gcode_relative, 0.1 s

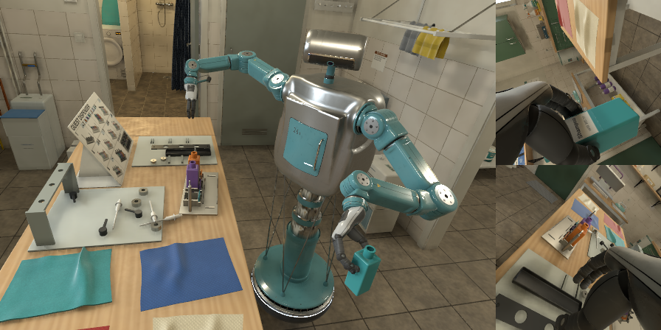R 325 -553 193, 0 0 -100, 61 79 0, 53, tips 15 13 124, 21 80 125, 4 81 126. L 452 494 179, 18 87 -47, -98 21 0, 40, tips 16 -18 124, 24 -73 126, 7 -73 125. Base. Camera 1040 708 740, -57 -65 -49, -78 62 8

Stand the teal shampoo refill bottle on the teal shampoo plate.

T2 G91 G1 X0.0 Y0.0 Z0.0 A0.0 B0.0 C0.0 S25.7
M100 (base) -0.3 -1.5 0.3
